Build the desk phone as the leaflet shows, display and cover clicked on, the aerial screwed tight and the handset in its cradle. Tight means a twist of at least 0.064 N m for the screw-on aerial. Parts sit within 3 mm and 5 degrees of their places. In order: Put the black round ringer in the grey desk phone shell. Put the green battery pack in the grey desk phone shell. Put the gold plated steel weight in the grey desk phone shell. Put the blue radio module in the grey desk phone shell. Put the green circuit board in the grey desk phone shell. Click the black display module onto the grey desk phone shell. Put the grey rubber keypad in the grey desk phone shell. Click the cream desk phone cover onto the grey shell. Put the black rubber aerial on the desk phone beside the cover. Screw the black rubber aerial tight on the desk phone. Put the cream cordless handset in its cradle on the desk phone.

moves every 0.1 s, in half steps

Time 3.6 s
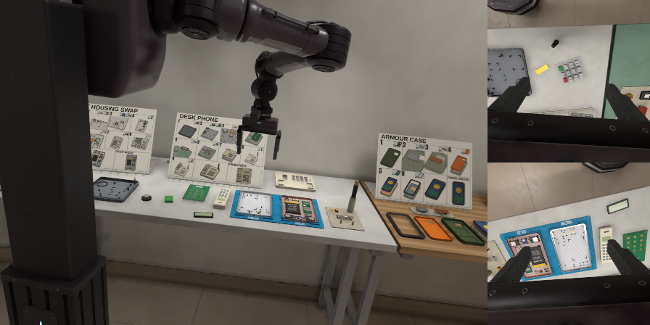C520 R520594518500600500402500520110e548503454 L324598546500600500402500520110e361564465

R499498498 L499500498
L507498500502500499500
L520494503
L536490508504502499500
L550488510509502498500e509502488
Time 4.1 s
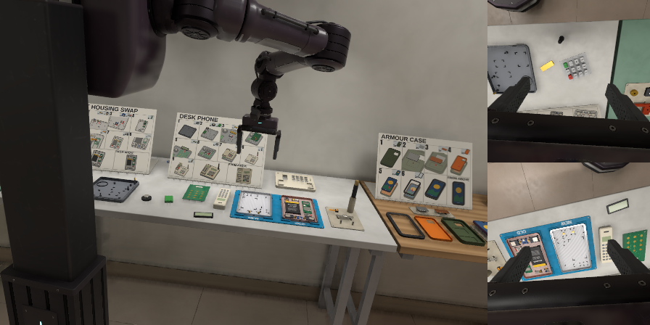C520 R520593518500600500402500520110e548503454 L330596547501600502402500521110e362564465

L562486514510502497500e505502484
L571486515510502497500e502502486
L575486517510502497500e502502489
L573488518512502496500e504502492
L573488518512502496500e501500494
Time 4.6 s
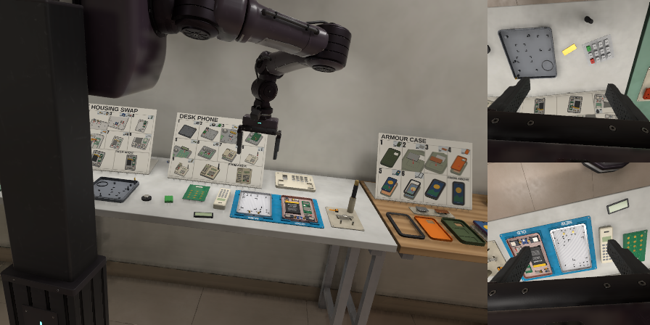C520 R520594518500600500402500520110e548503454 L350593552503599513402500522110e363565460

L574488520512502496500e499500498
L574488520512502499500e500500503
L573488521512502499500e505500506
L571490522512502496500
L572490524512502496500
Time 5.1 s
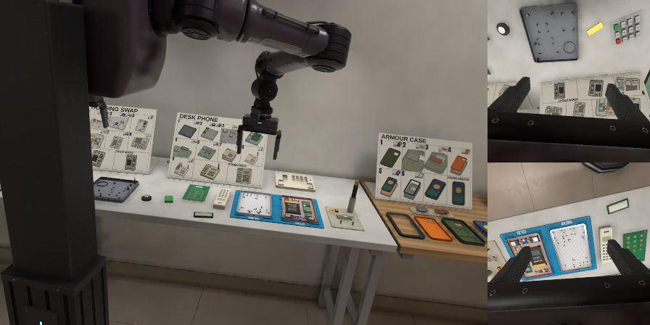C520 R520593518500600500402500520110e548503454 L371590558506597524403500524110e364565460

L572490524512502496500
L571490522512504496500
L571492522512504496500
L569494523512502496500
L569496523512502496500
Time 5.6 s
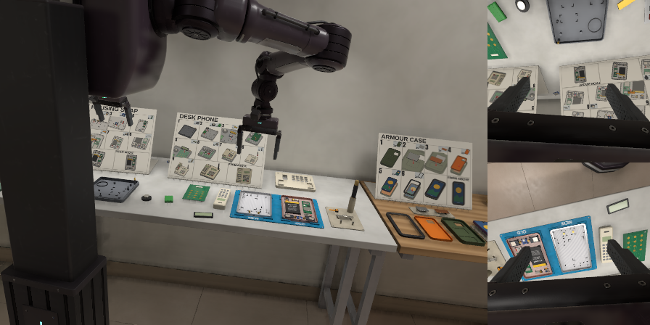C520 R520594518500600500402500520110e548503454 L391588564509594534403500526110e367565463

L571496525512502496500
L572496526512502496500
L572498526512502496500
L573498528515502496500
L573496528515500496500
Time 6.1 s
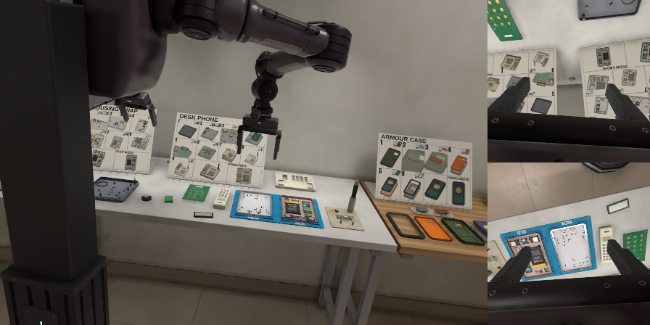C520 R520594518500600500402500520110e548503454 L412588572512589544404500528110e371564468

L570496528514500495500
L569496529514502495500
L569496529514502495500
L568494532514502495500
L568496532514502495500
